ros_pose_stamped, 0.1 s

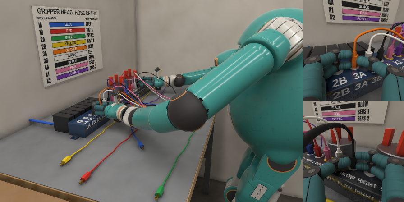R 627 -182 67, 90 43 -4, 43 -90 6, 7, tips 0 -13 129, 12 12 130, -12 11 130. L 625 196 68, 92 -38 -2, -38 -92 -3, 7, tips 0 14 130, 12 -10 131, -12 -10 130. Base. Camera 97 968 391, 34 -88 -32, -93 -36 -1
right_pose: {position: {x: 0.6271, y: -0.1821, z: 0.0669}, orientation: {x: -0.698, y: -0.179, z: -0.681, w: 0.131}}
right_gripper: {position: 0.0072}
right_thumb: {thumb_x: 0.0000, thumb_y: -0.0129, thumb_z: 0.1288}
right_index: {index_x: 0.0115, index_y: 0.0116, index_z: 0.1302}
right_middle: {middle_x: -0.0115, middle_y: 0.0113, middle_z: 0.1301}
left_pose: {position: {x: 0.6255, y: 0.1960, z: 0.0678}, orientation: {x: 0.700, y: -0.149, z: 0.686, w: 0.128}}
left_gripper: {position: 0.0066}
left_thumb: {thumb_x: 0.0000, thumb_y: 0.0135, thumb_z: 0.1297}
left_index: {index_x: 0.0115, index_y: -0.0101, index_z: 0.1309}
left_middle: {middle_x: -0.0115, middle_y: -0.0103, middle_z: 0.1304}
base: {forward: 0.0000, left: 0.0000, turn_left: 0.000}

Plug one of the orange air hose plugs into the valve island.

right_pose: {position: {x: 0.6262, y: -0.1824, z: 0.0649}, orientation: {x: -0.699, y: -0.179, z: -0.680, w: 0.132}}
right_gripper: {position: 0.0000}
right_thumb: {thumb_x: 0.0000, thumb_y: -0.0089, thumb_z: 0.1258}
right_index: {index_x: 0.0115, index_y: 0.0076, index_z: 0.1282}
right_middle: {middle_x: -0.0115, middle_y: 0.0083, middle_z: 0.1281}
left_pose: {position: {x: 0.6251, y: 0.1969, z: 0.0647}, orientation: {x: 0.702, y: -0.147, z: 0.685, w: 0.130}}
left_gripper: {position: 0.0000}
left_thumb: {thumb_x: 0.0000, thumb_y: 0.0085, thumb_z: 0.1267}
left_index: {index_x: 0.0115, index_y: -0.0061, index_z: 0.1289}
left_middle: {middle_x: -0.0115, middle_y: -0.0063, middle_z: 0.1284}
base: {forward: -0.0002, left: -0.0001, turn_left: 0.000}
